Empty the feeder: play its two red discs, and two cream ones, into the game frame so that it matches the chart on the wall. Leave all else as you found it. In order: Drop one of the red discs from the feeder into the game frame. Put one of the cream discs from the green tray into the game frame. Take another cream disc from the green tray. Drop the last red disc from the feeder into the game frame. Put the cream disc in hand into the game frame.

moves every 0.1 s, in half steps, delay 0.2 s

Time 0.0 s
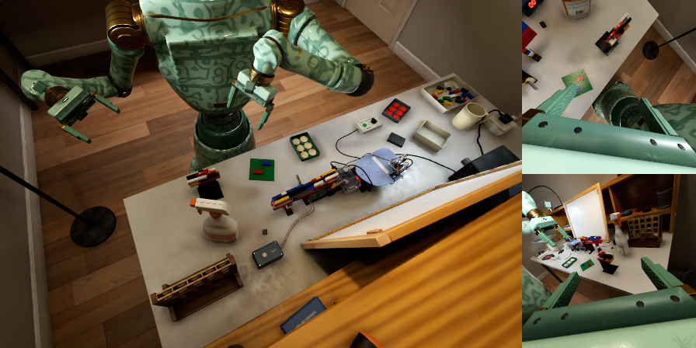C560 R391651373586524455452510413110e368681451 L492654388467592479422487562110e578629407

hold
B501498504
B503492514
R500500500 B506484527
L497500499 B510477539
B513470551
B515465561
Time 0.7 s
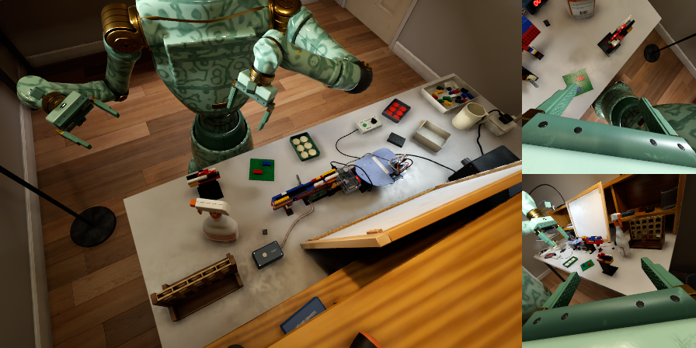C560 R393651367589524460457509410110e366681445 L493654387469592477419487557110e577629410

B518461568
B519458573
B519457575
B520457575
B519460570
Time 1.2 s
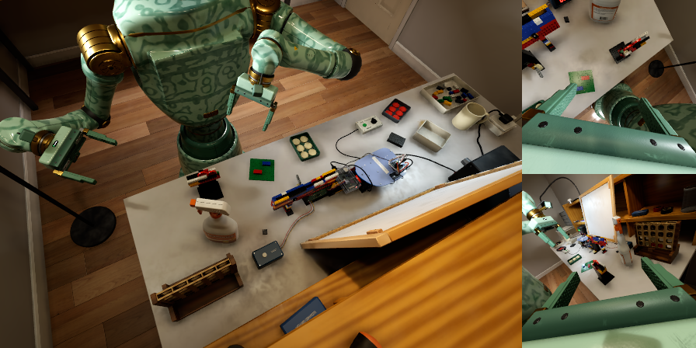C560 R403651339596524483480510402110e358681410 L495654383475592470408487536110e572629425

B517463565
B514467557
B511473546
B508480533
B505488521
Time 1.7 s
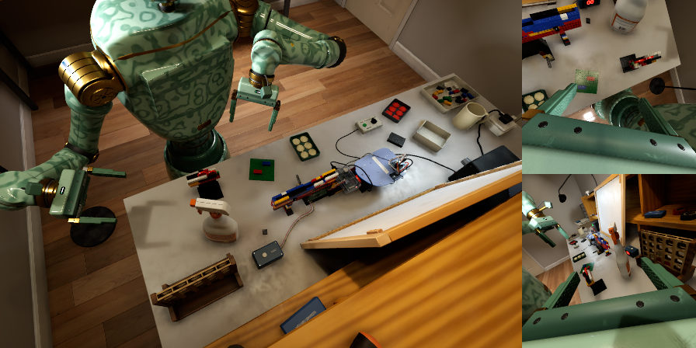C560 R419651315597524506504510401110e359681372 L499654380483592465402487513110e562629439

hold
hold
hold
hold
hold
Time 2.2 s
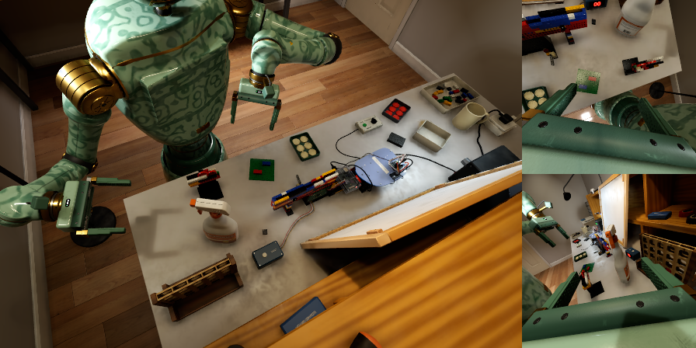C560 R424651311596524511509509401110e361681362 L500654380485592464401487507110e559629443

hold
hold
R498494501e488490503 L498494501e502488504
R498482501e468468507 L498482501e501466508
R499470503e458448509 L499468503e498446516
R499458503e457438507 L499456503e495436519
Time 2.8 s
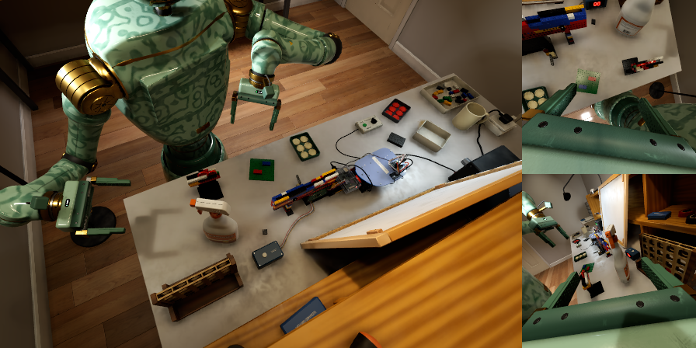C560 R424651311597524511509510401110e360680362 L499653379485592464401487508110e559628443

R498448501499500498500e460434502 L499448503e494430518
R498448501e467438499 L500448500e493432514
R498454501e474444500 L500454500e493442514
R500458500e478448500 L500458500e492450512
R500458500e482448499 L500458500e492452512
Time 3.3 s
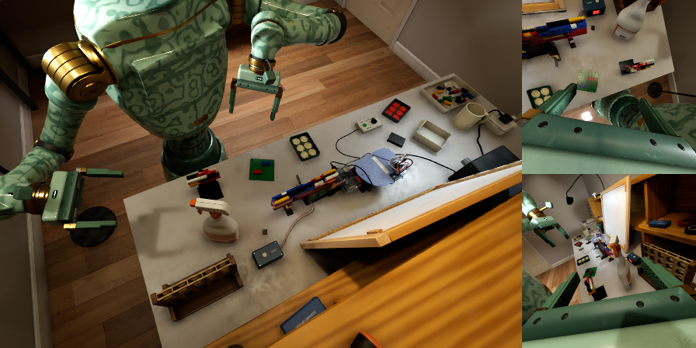C560 R423639311597523511510509401110e350664363 L499641380485592464401487508110e558611447

R500458500e483448501 L500458500e492452512
R500456500e483446501 L500456500e492450512
R500456500e482446499 L500456500e492450512
R500458500e482446499 L500458500e494452511
R500458500e482446499 L500458500e493452509
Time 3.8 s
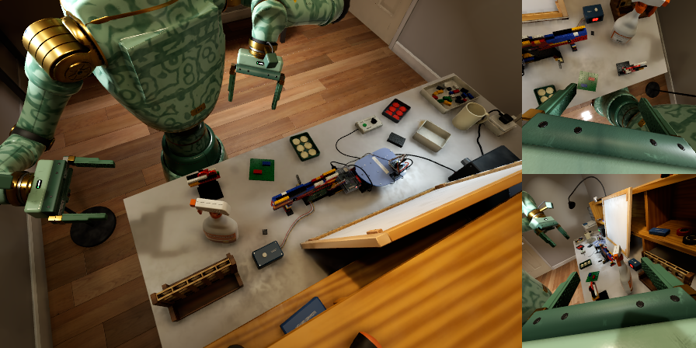C560 R423627311597523511509509401110e345650362 L499630380485592464401487508110e556597450

R500458500e482446499 L500458500e493452509
R500464500501500502500e483446501 L500464500e493456509
R500472500e483448505 L500472500e494464511
Re484464504 Le497478508
hold
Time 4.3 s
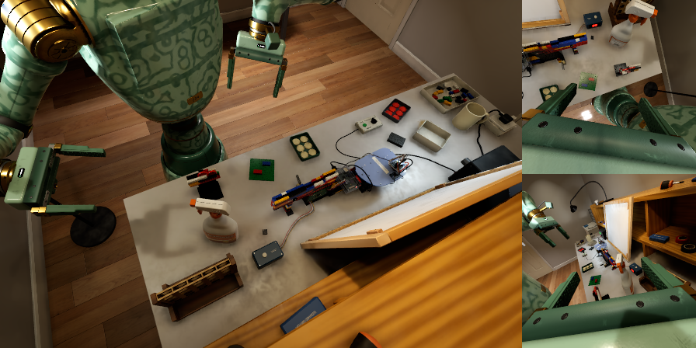C560 R424616311597523511509509401110e340635362 L499619379485592464401487508110e554584452

L500498500
hold
hold
R501500502500500500492 L501500502500498500500
R503510503499500503500 L505506502503492501500
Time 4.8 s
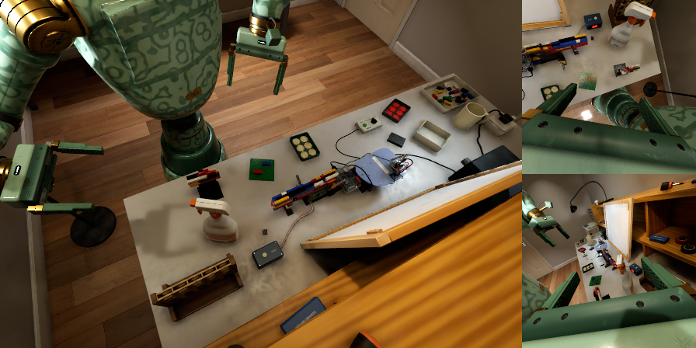C560 R424615311596524511509509401110e338631362 L500617379485592464401487508110e554581453

R509526507499498507486 L511514506505484502500
R520544518495496513500 L522528511510472502500
R531558528492492518493 L530540516514458503500
R544572538489490522500 L541550520519446503500
R551580544489490526492 L546558522519438503500
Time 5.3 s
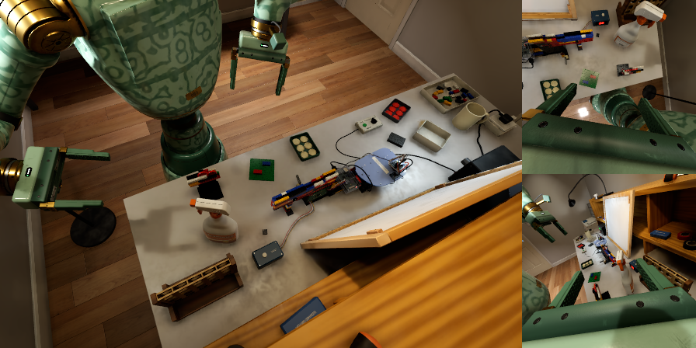C560 R426621313595529512511508401094e337630363 L502621381488593466401486495110e554582455

R553582550490490528500 L546562522518436501500
R551580550490488528492 L547562524516436498500
R552578552488488529500 L547560524516434496500
R553574554488488529492e526504453 L546560522513434495500
R553570556489486526500e540514451 L548560521510434494500
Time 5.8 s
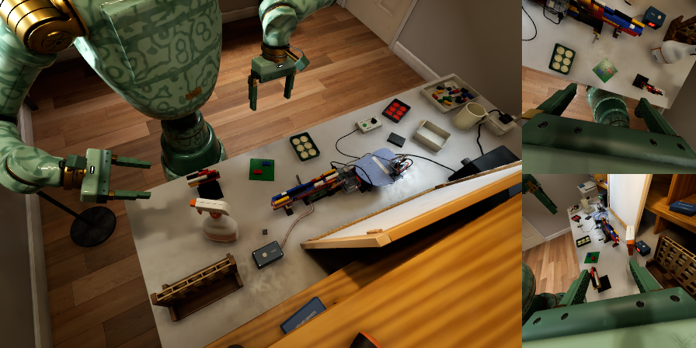C560 R440642325584551518520503402071e337628358 L514637386502598479420489441110e554583458

R554568558489486526497e551520451 L547560524510434492500
R550562559491486525500e562524455 L547558524508434488500
R546554559491486525500e568530465 L546558522505434487500
R539542553493490520500e562528477 L546558522502434484500
R530526546495494513500e549522488 L546560522501436482500
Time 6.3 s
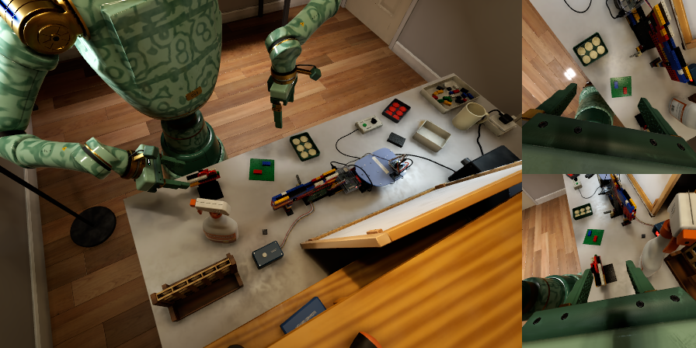C560 R455661340566572522532499405060e349632345 L527654392517598495470500405110e554587457

R516506539497496508500 L544562523501440482500
R507490532 L544562523500448485500
R501490519 L543566521500462489500
L541570520499476492500
L539572516
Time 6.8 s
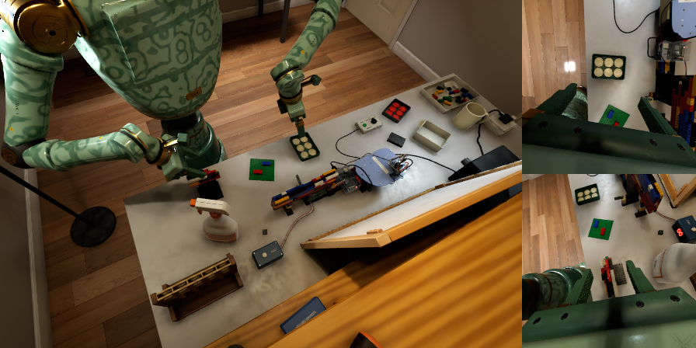C560 R462667352556580522538499407060e360638342 L540671398530595510527502404110e552593455

L539574516
L534568514
L529558512
L520540507497500499500
L513524505
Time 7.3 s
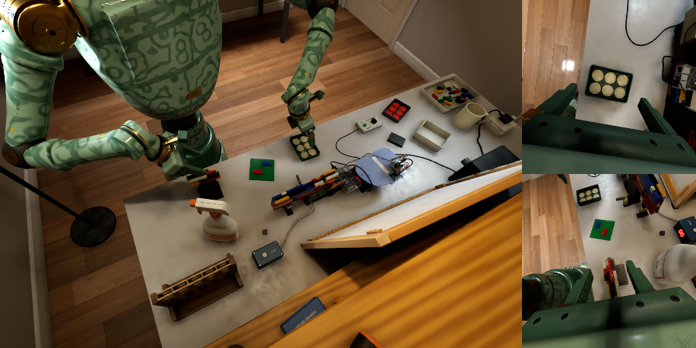C560 R462666352556580522538499407060e360638342 L550690403532594514537501407110e550603457

L505510502
hold
hold
hold
hold
R500504500500500500482 L500504500500500500473
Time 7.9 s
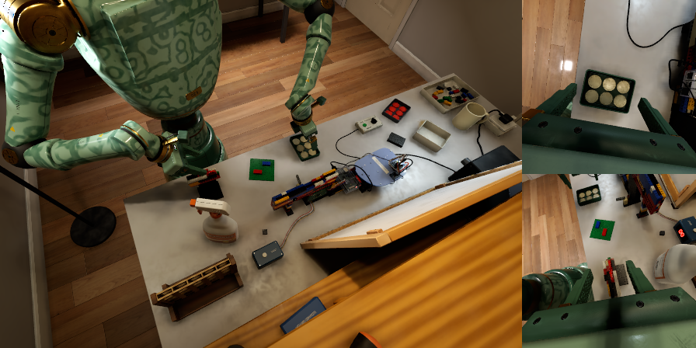C560 R462666352556580522538499407060e360638342 L554697405532594513537500407110e549607458

R498512501501500502465 L500510500500500500460
R499522503 L502516499501500502461
R499528503500500500492 L504522500501500502460
R497532503 L504526500500500500473
R496534502500500500500 L503528501500500500493
